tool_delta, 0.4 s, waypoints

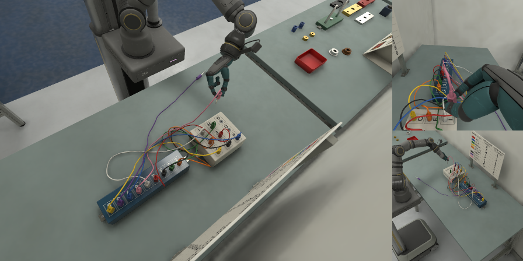R 122 503 414, 20 76 -62, -95 0 -30, 2, tips 13 29 104, 13 49 105, 6 38 53. Base. Camera 747, 8 87 48, 100 -10 0

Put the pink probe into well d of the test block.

R505453558510518483498t502517493i503484493m500500500 B500500500
